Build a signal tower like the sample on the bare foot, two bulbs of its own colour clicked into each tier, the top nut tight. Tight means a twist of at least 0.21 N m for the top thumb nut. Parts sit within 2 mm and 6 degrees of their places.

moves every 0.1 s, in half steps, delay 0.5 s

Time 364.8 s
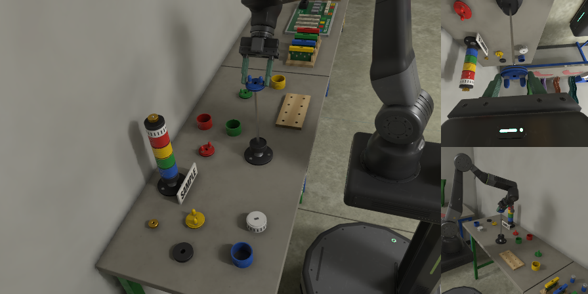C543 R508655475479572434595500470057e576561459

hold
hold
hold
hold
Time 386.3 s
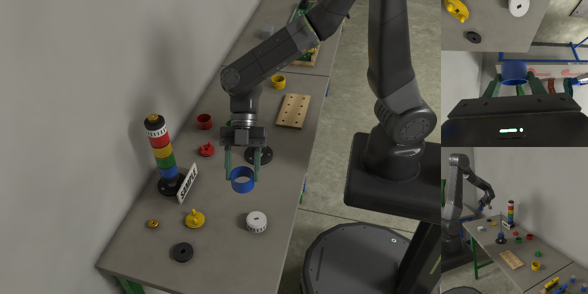C543 R495669403489572431599500484057e569561437

R515450581500506500500
R517454581500506500500
R518462584500506500500
R519472587501506498500
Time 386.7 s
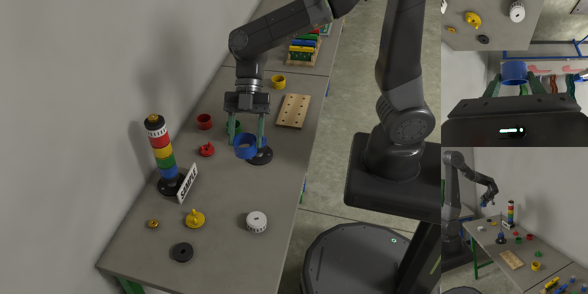C543 R498654418485572432598500478057e582557441

R518484589500504500500
R517494590500504500500
R516502594500504500500
R513508595500504500500
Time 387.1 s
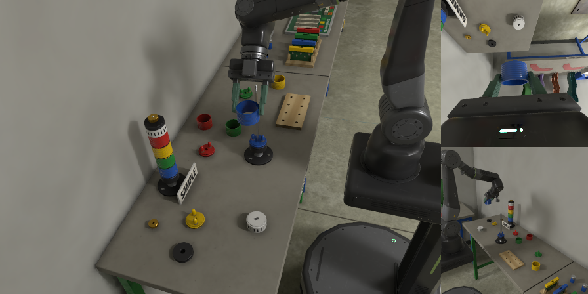C543 R502644436481572433596500474057e588556444

R511516590
R511522581
R507528555500500500500
R502530525
